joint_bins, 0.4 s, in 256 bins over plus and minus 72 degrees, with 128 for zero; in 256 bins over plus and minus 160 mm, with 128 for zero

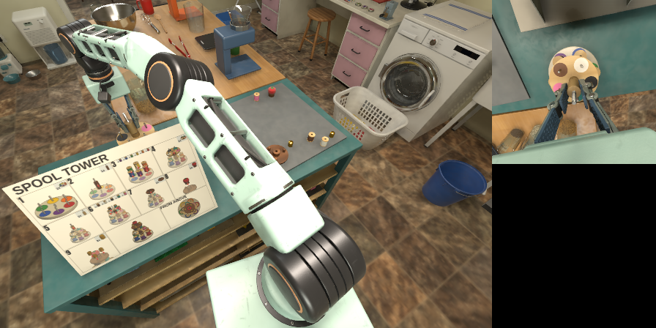R joints -17 68 37 37 -34 82 -159, 638 322 154, -1 0 -100, -30 95 0, 26. Torso joints 430. Base. Head -18 54. Camera -11 113 696, 56 -18 -81, -30 -95 0

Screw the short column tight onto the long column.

125 126 116 129 139 125 207 28 128 128 128 128 128 128
